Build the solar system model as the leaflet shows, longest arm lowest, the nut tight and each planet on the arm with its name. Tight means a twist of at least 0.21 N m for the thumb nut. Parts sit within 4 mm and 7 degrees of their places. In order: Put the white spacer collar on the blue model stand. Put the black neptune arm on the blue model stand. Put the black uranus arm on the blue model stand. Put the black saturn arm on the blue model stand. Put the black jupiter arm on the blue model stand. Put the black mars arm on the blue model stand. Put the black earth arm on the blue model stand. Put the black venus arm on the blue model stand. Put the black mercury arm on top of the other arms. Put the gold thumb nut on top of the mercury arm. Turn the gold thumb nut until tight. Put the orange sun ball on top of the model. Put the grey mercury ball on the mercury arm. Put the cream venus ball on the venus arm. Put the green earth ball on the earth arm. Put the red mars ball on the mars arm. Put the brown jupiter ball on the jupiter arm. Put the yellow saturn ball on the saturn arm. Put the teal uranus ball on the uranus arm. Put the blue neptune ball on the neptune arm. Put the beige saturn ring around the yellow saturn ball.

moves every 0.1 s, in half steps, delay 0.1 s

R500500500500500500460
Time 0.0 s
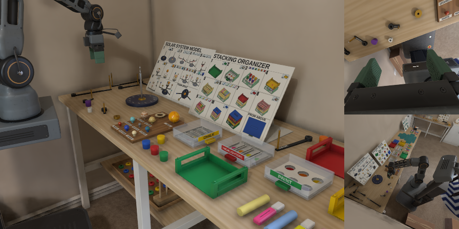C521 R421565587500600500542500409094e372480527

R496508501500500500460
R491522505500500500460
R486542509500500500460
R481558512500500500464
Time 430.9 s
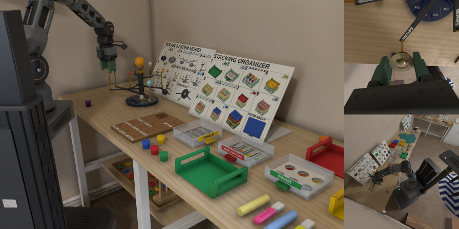C521 R424586628500600500576500435045e387491567

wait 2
R501502497
R501504497
R501506497
R500506500
R500504500
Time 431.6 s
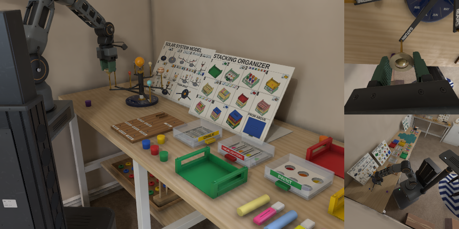C521 R424587628500600500576500435045e387491567

R500502500
hold
hold
R500502500
R500504500
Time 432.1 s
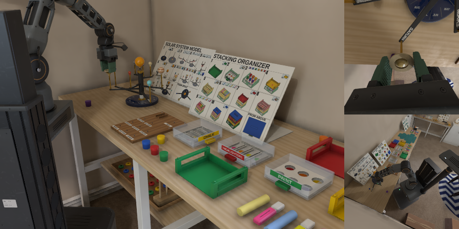C521 R424587628500600500576500435045e387491567

R500506500
R500506500
hold
R500504500
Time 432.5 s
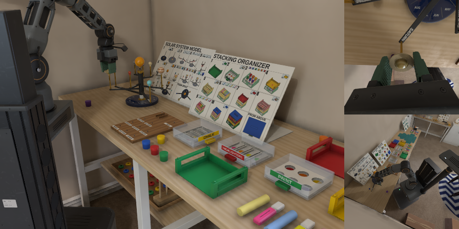C521 R424588628500600500576500435045e387491568

R500504500
R500506500
hold
R500504500
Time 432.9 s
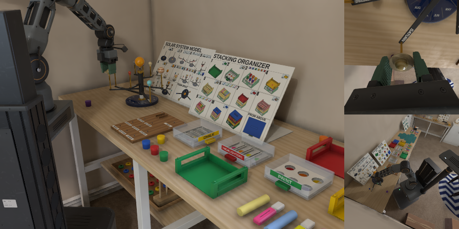C521 R424589628500600500576500435045e387491568

R502506499
hold
R502506499
hold
hold
R502504499
R502502499
R502500499
R502498499
hold
R500498500
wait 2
R500498500500500500525
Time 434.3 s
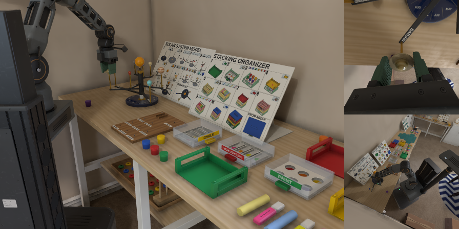C521 R424589628500600500576500435045e387491568

hold
hold
hold
hold
hold
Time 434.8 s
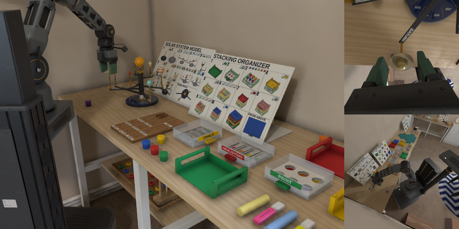C521 R424589628500600500576500435070e387491568

hold
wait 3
R500488500
R500476500
R500460500
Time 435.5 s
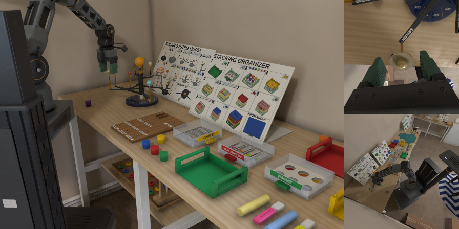C521 R424587628500600500576500435070e387491567

R497448499
R492438494
R482434489
R469438481
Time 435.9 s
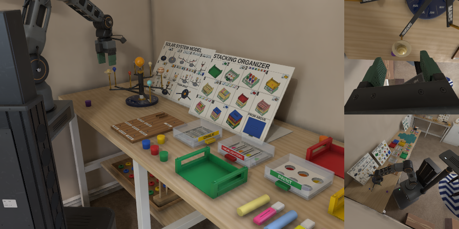C521 R422574627500600500576500435070e383487561

R456446474
R454458475
R459466477
R469474482
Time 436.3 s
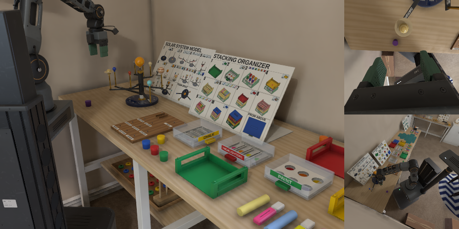C521 R413565621500600500576500435070e376484552

R479480486
R489490493
hold
hold
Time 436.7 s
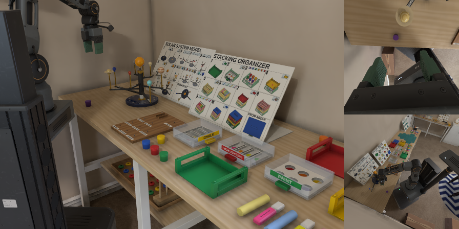C521 R410562620500600500576500435070e374483549

hold
hold
hold
hold
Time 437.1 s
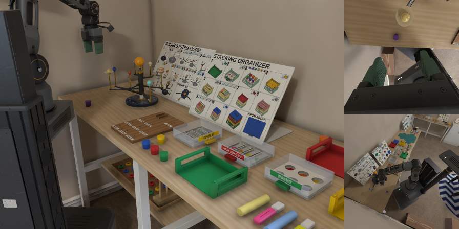C521 R410562620500600500576500435070e374483549

hold
hold
hold
hold
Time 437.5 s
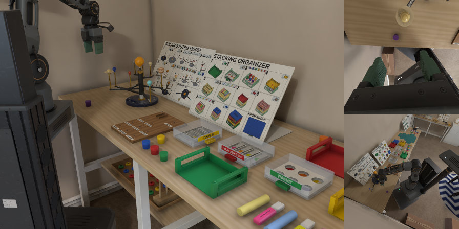C521 R410562620500600500576500435070e374483549

done
